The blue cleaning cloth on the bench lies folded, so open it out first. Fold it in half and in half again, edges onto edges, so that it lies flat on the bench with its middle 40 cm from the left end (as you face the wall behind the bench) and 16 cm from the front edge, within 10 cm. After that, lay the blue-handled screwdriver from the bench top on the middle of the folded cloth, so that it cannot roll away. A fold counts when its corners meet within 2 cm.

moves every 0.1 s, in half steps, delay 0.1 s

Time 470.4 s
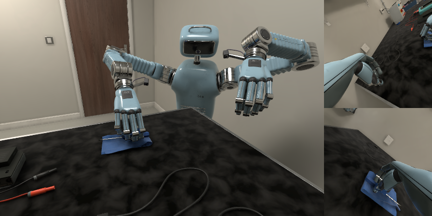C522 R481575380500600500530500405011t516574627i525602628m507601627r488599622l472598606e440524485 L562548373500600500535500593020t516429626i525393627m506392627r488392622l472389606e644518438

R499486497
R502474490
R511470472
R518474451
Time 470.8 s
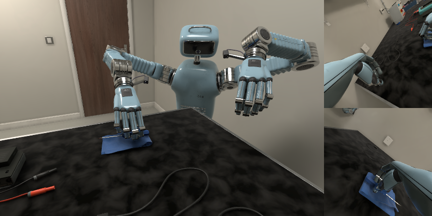C522 R481573379501600500530500405011t516574627i525602628m507601627r488599622l472598606e441524484 L562548373500600500536500593020t516429626i525393627m506392627r488392622l472389606e644518438

R526488428
R533498414e554504421
R536506413e559512419
R531508422e557520429
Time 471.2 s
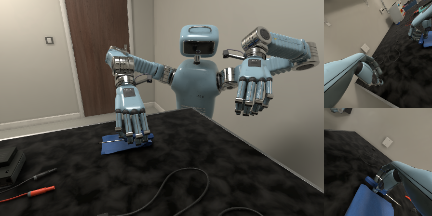C522 R486570364501600501530500405011t516574627i525602628m507601627r488599622l472598606e449525470 L562548373500600500535500594020t516429626i525393627m506392627r488392622l472389606e644518438

R519520449
R506526477
R500526496 L499496502
R499524502
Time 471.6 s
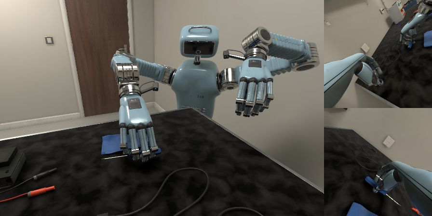C522 R491574352501600501530500405011t516574627i525602628m507601627r488599622l472598606e458529460 L562548372500600500535500594020t516429626i525393627m506392627r488392622l472389606e644518438

R500516500
R500504500 Le500492504
hold
hold
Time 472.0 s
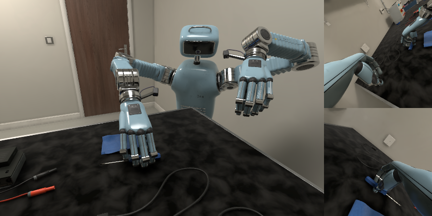C522 R491577352500600500530500405011t516574627i525602628m507601627r488599622l472598606e457530460 L562548372500600500535500593020t516429626i525393627m506392627r488392622l472389606e644518438

Rt501509497i499493498m500496499r500499500
Rt500503499i500498500m500499500
Rt500499500i500501500m500501500r500501500l500501500 L499498502
Rt500496500i500503500m500503500r500503500l500504500
Rt500496502i500505500m500505500r500505500l500506500
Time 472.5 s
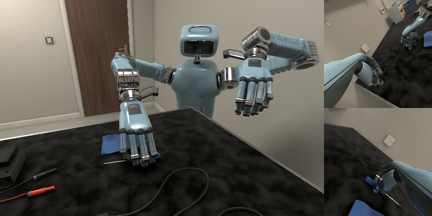C522 R491577352500600500530500405013t516573627i525603628m507602628r488600623l472598606e457530460 L562548373500600500536500593020t516429626i525393627m506392627r488392622l472389606e644517438

Rt499487499i500511499m500511499r500513500l500514501
Rt500494499m500508500l501513500
Rt501497497i500505500l500510499
Rt501503499
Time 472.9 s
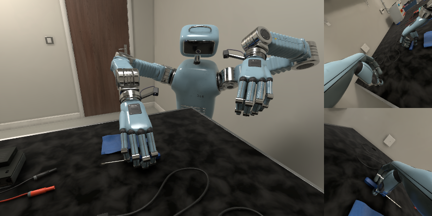C522 R491577352500600500530500405032t516564627i525613627m507612627r488611623l472611607e457530460 L562548373500600500535500593020t516429626i525393627m506392627r488392622l472389606e644517438

Rt500499500i500498500
Rt500501498l500501500
hold
R499496502t500502499
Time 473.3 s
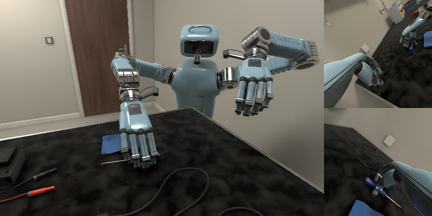C522 R491577352500600500530500405032t516564627i525612627m507612627r488613623l472615606e457530460 L562548373500600500535500593020t516429626i525393627m506392627r488392622l472389606e644517438

R499482502t500499500
R499464502
R496444505
R486438511496500498500 L499500502t500500501r500499500
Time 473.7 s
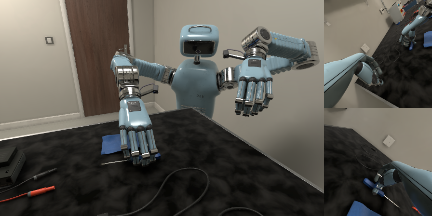C522 R491574352500600500530500405029t516567626i525612627m507612627r488613623l472616606e457529460 L562548373500600500536500593020t516429626i525393627m506392627r488392622l472389606e644517438

R456460533485500495500 L486502507503508499500
R427486554473500492500e416504591 L468506512503516497500t500500501i500499500l500499500
R408504570467500489500e406520613 L448510518503524495500t500500501
R406510576466500489500e415534617 L432514524504532495500m500499500r500499500
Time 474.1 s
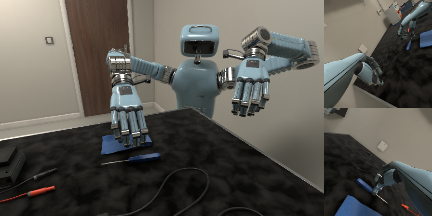C522 R482565358503599489530488405029t516567626i525612627m507612627r488613623l472616606e448527471 L559549374501600501541499591020t516430627i525393627m506392627r488392622l472389606e643516438

R412510572466500489500 L430516523504534495500
R417510565470500488500 L432516524504534495500i500499500l500499500
R435508551477500492500 L431516526506536496500m500499500
R456506533486500496500 L430514523506536496500t501501498i500499500r500499500
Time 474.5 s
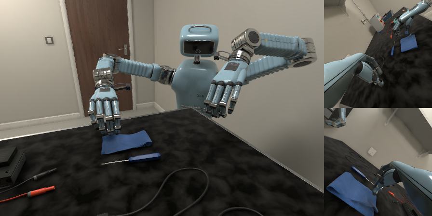C522 R463566372511593464527462411029t516567626i525612627m507612627r488613623l472616606e432536495 L544552379506600503562494578021t516430628i525392627m506392627r488391622l472388606e636514432

R482504516495500497500 L433516522504534495500
L432516524503534497500t500502499i500499500m500499500r500499500l500499500e454492476
R499500502 L429516525505534498500t500499498
R499500502500500500500 L430516523504534495500t500500498i500499500m500499500r500499500l500499500
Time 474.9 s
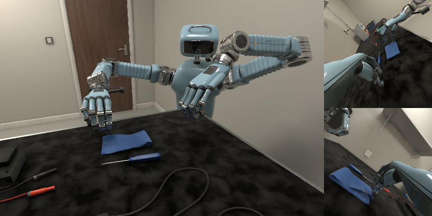C522 R458567376513590458526456414029t516567626i525612627m507612627r488613623l472616606e430541501 L529556384511599505580488558024t516432628i525391627m506391627r488390622l472388606e626512427

L432516519504534495500
R500500500 L433516516503532497500t500501500
L435520508503522499500
L436522501e440504481
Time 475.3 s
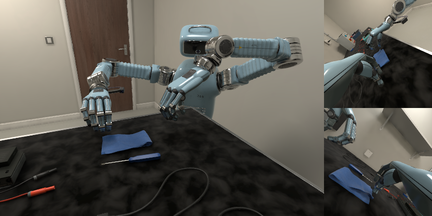C522 R457567377513590458526456414029t516567626i525612627m507612627r488613623l472616606e430541501 L514559388516599505592483536025t516432626i525390627m506390627r488389622l472387606e613514420

L439522494e444500488
L441520490500500500500e441504488
L442524487e441510488
L443524485
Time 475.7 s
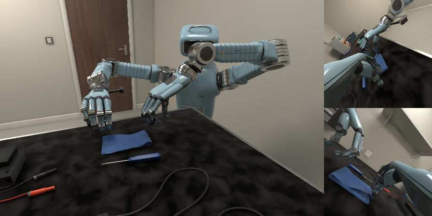C522 R457567377513590458526456414029t516567626i525612627m507612627r488613623l472616606e430541501 L500564387517598506593482531025t516432626i525390627m506390627r488389622l472387606e600515416

L450518488
L464512492
L482506496
hold
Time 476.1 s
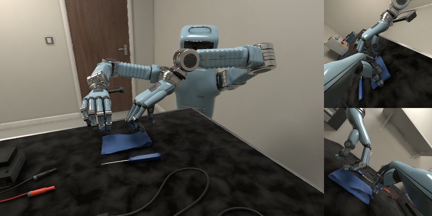C522 R457567376513590458526456414029t516567626i525612627m507612627r488613623l472616606e430541501 L489569385517598506593482531025t516432626i525390627m506390627r488389622l472387606e588518414

hold
L502500501
hold
R501510503 L500508500
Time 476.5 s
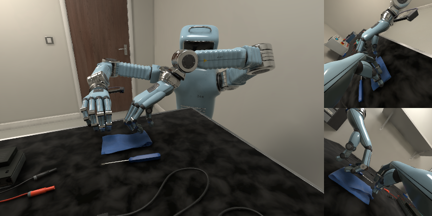C522 R457567376513590458526456414029t516567626i525612627m507612627r488613623l472616606e430542501 L489569384517598506593482532025t516432626i525390627m506390627r488389622l472387606e588518414

R502520501 L500516500t500501500i500499500m500499500r500499500l500499500
R502526501 L499524502
R504528502 L501526503
R504526502 L502522501
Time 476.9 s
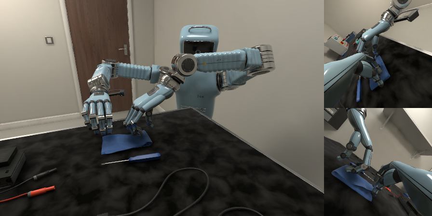C522 R458571376513590458526456414029t516567626i525612627m507612627r488613623l472616606e429543501 L488572384517598506593482532026t516432626i525390627m506389627r488389622l472386606e588519414

R504522500 L500518500
R504514502
R502506501 L501504503
Rt500498500 Li500499501
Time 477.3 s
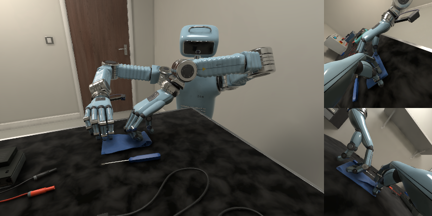C522 R458575377513590458526456414029t516567626i525612627m507612627r488613623l472616606e429545501 L488576384517598506593483532026t516433626i525390627m506389627r488389622l472386606e588521413

Rt500497501 L500502500
Lm500500501
Rt500496501
L504502502
Rt500496500 L505504503500502500500
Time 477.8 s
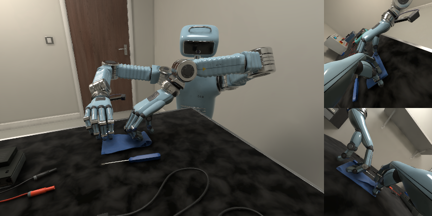C522 R458575377513590458526456414029t516567627i525612627m507612627r488613623l472616606e429545501 L488576384516599505593483532026t516433626i525390627m506390627r488389622l472386606e588521413

L510504502500504500500i500499501
L512504503501506498500
Rt500496500 L512504503501506498500
L512504503501504498500e509500500
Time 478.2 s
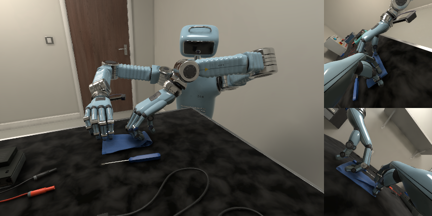C522 R458575377513590458526456414030t516566627i525612627m507612627r488613623l472616606e429545501 L490576385516599505594483529027t516433626i525388628m506389628r488389622l472386606e590521413

L510504502501504498500e506498501
Rt500496500 Le502498501
Rt500496500 Li500501500
Lm500500499
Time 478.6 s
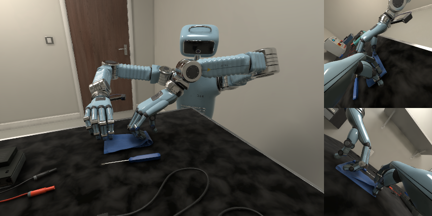C522 R458575376513590458526456414030t516566627i525612627m507612627r488613623l472616606e429545501 L491576385516599505595483527028t516433626i525388628m506389628r488389622l472386606e592521413

Li499502500
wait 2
Rt500495500 Li500502500
L502504501496500498500
L501504503488500497500
L502502505481500493500
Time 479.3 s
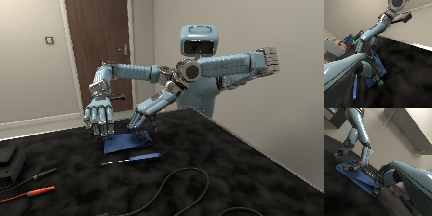C522 R458575376513590458526456414030t516566626i525612627m507612627r488613623l472616606e429545501 L491576385516599502595484527027t516433626i524390627m506389627r488389622l472386606e592521413

L501502507477500492500
L502502505481500493500
L505502504489500495500
L508504502i501501500
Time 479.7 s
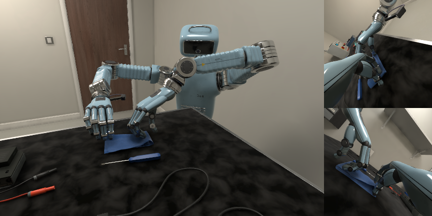C522 R458575377513590458526456414030t516566626i525612627m507612627r488613623l472616606e429545501 L491576386520597489594484529027t516433626i524390627m506389627r488389622l472386606e591516415

L508504502
L508504502
hold
hold
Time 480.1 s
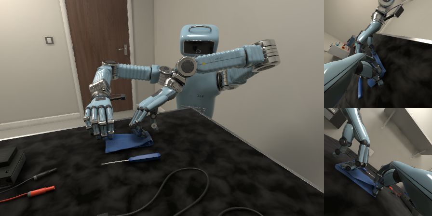C522 R458575376513590458526456414030t516566626i525612627m507612627r488613623l472616606e429545501 L493576386521597488594484530026t516433626i525390627m506389627r488389622l472386606e592515415

Li500500501
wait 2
L502488501i499499500
R499504502 L503470499
R501490503t501495501 L503450499e501480512
R502474501t500494501i500501500 L509440500500498500500
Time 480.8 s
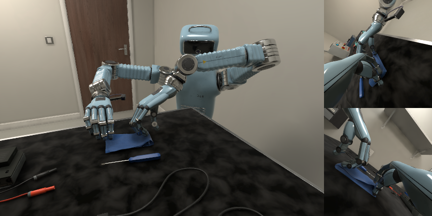C522 R458574377513590458526456414030t516566626i525612627m507612627r488613623l472616606e429545501 L493573386521597488594483530027t516433626i525390627m506389627r488389622l472386606e592515416

R506452496500500500500t500497500e506466496 L533448495500488504500
R517446488504500502500t500501500i500502500m500502500r500502500l500502500e512456483 L560462488501476507500e529482509
R548464467515502505500t500503500e523452451 L578472483500470509500e570484521
R572492443530504507500t500501500i500502500m500503500r500503500l500503500 L588482481500468509500e579486525
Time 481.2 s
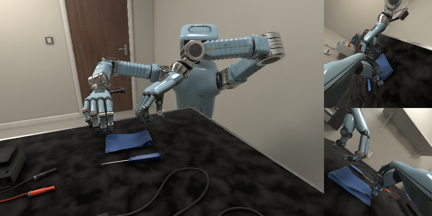C522 R461565375512591460527459413035t517562627i525613627m507613627r488614623l472617606e432536496 L502561385519598491590486541027t516433626i524389627m506389627r488389622l472386606e603509420

R585494429533506509500 L592478481500466509500e576490526
R590496429533506511500t500499500i500503500m499503500r500502500l500503500 L592478483500466509500e573496527
R585504431533506511500 L587482483501468507500e569500527
R580504436533506511500t500499500r500501500 L585482482501468507500e564504527
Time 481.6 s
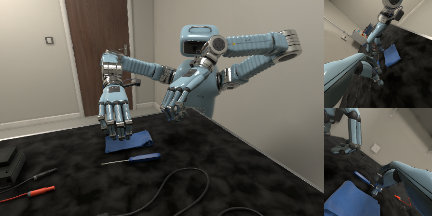C522 R477565363507598481526480405037t517562627i525615627m507616627r488617623l472619606e442528478 L519558381514599495580492560027t516433626i524389627m506389627r488389622l472386606e616507425

R564502452523504508500 L589480484501468507500e564510529
R545500470513502506500 L589480484501468507500e561512530
R519500487 L586480485501466507500
L584480484500466509500
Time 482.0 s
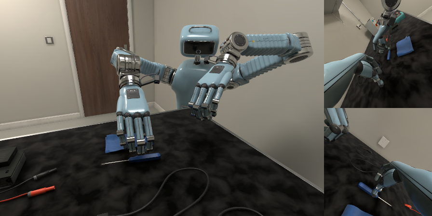C522 R490566353501600500523500403039t517562627i525617627m506617627r488617623l472621606e458525461 L538554377508600498563496578027t516433626i524389627m506389627r488389622l472386606e630510432

L584480484500468509500
L584480484501470507500
L567484489500476504500
L543490493501484503500
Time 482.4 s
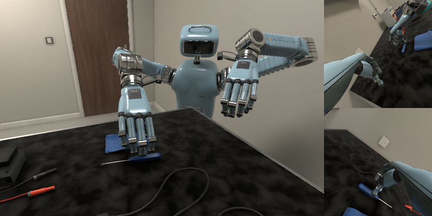C522 R491566352500600500523500403039t517562627i525617627m506617627r488617623l472621606e459525461 L556549374501600500542500591027t516433626i524389627m506389627r488389622l472386606e642515438

L520494496500492500500
hold
hold
hold
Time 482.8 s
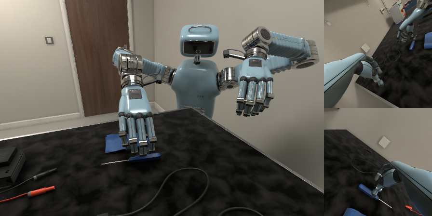C522 R491566352500600500523500403039t517562627i525617627m506617627r488617623l472621606e459525460 L562548373500600500535500594027t516433626i524389627m506389627r488389622l472386606e644516439

R499512502
R499526502t500499500r500501500
R499538502
R499540502
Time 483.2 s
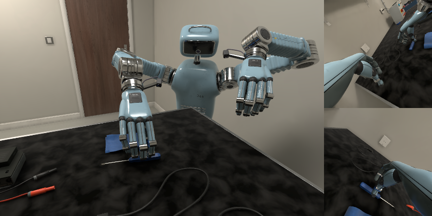C522 R491570352500600500523500403039t516561627i525617627m506617627r488618623l472621606e458526461 L562548373500600500535500594027t516433626i524389627m506389627r488389622l472386606e644516439

R499538502
R499530502
R499518502
R499506502
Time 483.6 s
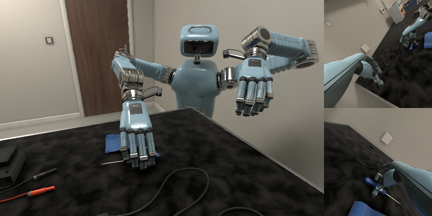C522 R491577353500600499523499403040t516561627i525617627m506617627r488618623l472621606e457529460 L562548373500600500535500594027t516433626i524389627m506389627r488389622l472386606e644516439

Ri499501500
Rt500505499i499495500m501495500r500495500l500495500
hold
Rt500505499m500495500r500495500l500495500 L500500500
Rt499505501i500495500m500495500r500495500l500495500
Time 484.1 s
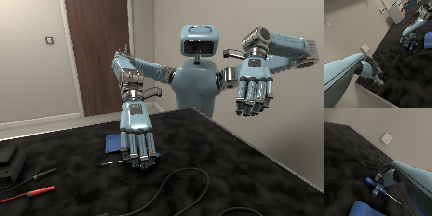C522 R491577353500600499524499403033t517565627i525615627m507614627r488615623l472617606e457529460 L562548373500600500535500594027t516433626i524389627m506389627r488389622l472386606e644516439

Rt500505500m500495500r500495500l501495500
Rt500505500i500495501m500495500r500495500l501495500
Rt500505499i500495501m500495500r500495500l500495500
Rm500495500r500495500l500495500
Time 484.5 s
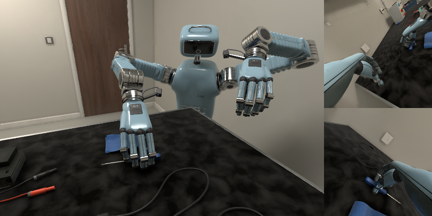C522 R491577353501600499523499403023t516570627i525611627m507609627r488609623l473611606e457529460 L562548373500600500535500594027t516433626i524389627m506389627r488389622l472386606e644516439

Ri500495500m500495500r500495500l500495500
Rt500497502i500495500m500501500r500495500l500495500
Rt500496502i500495500m500501500r500495500l500495500
Ri500495500r500495500l500495500
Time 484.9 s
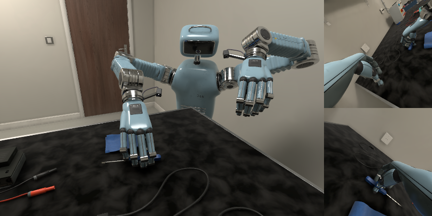C522 R491577353501600499523499403017t516573627i525608627m507605628r488603623l472605606e457529460 L562548373500600500535500594027t516433626i524389627m506389627r488389622l472386606e644516439

Rt500499500i500501500m500499500r500499500l500501500
Rt500503499i500499499m500498499l500502500
Rt500508498i499497499m500497499r500502500
Rt500510498i499494499m500496499
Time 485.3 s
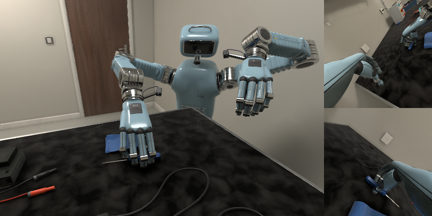C522 R491577353500600500523499403018t516571628i525606627m507605627r488600623l472603606e457529460 L562548373500600500535500594027t516433626i524389627m506389627r488389622l472386606e644516439

R498506499 L500500500
R498498499t501508496i500494499r500498499l500499500
R498486499t501513495i499489498m499492499r500493499l500494500
R500464500r501497499
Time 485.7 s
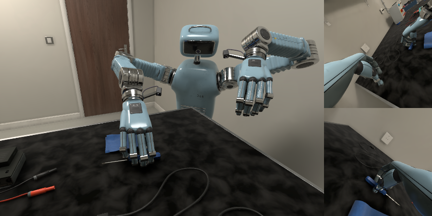C522 R491577353500600500523500403013t516574628i525605627m507604627r488601623l472603606e457529460 L562548373500600500535500594027t516433626i524389627m506389627r488389622l472386606e644516439

R502448501t501511496r501497499
R502456501
R500472500
R500486500
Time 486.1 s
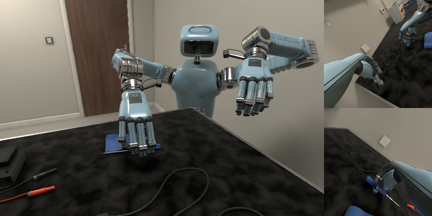C522 R491568353500600500523500403012t516574627i525603628m506602628r489599622l472598606e458526461 L562548373500600500535500594027t516433626i524389627m506389627r488389622l472386606e644516439

hold
hold
hold
R494500517500498500500
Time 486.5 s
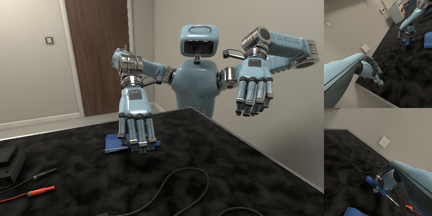C522 R491567353500600500523500403012t516574627i525603628m506602628r489599622l472598606e458526461 L562548373500600500535500594027t516433626i524389627m506389627r488389622l472386606e644516439

R487500534500494500500
R479498556500490500500e459490547
R473498573500488500500
R471498581500486500500
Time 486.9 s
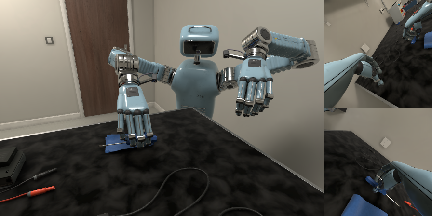C522 R488567361500600499528499404012t516574627i525603628m506602628r489599622l472598606e453525466 L562548373500600500535500594027t516433626i524389627m506389627r488389622l472386606e644516439

R472500580503486499500
R479508561503490499500
R486518540503492499500
R493528519
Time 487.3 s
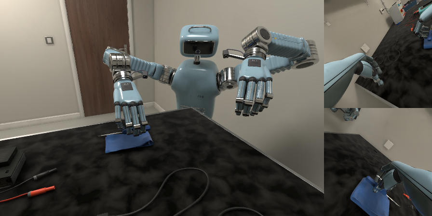C522 R482569377500600499537499407012t516574627i525603628m506602628r489599622l472598606e441526482 L562548373500600500535500594027t516433626i524389627m506389627r488389622l472386606e644516439

R497532505
R500530500
R502526501
R501514503
